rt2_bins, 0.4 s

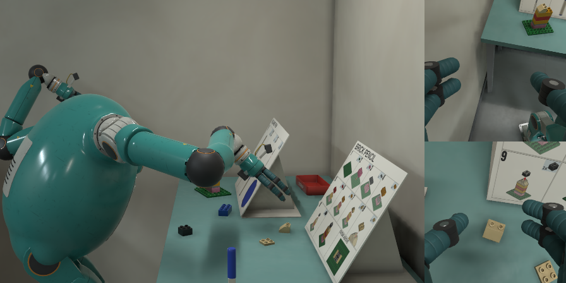R 515 -345 112, 65 -31 -69, -23 -95 22, 54, tips 0 -36 145, 12 35 147, -12 35 147. L 88 410 305, 80 -15 -58, -18 -98 0, 72, tips 0 45 145, 12 -44 147, -12 -44 147. Base. Camera -225 -1792 548, 34 93 -17, 94 -34 -1

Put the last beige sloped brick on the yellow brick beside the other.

0 132 118 91 126 116 105 146 128 128 128 128 128 128 128 128 128 128 128 128 128 128 128 109 128 128 128 128 128 128 128 128 128 128 128 128
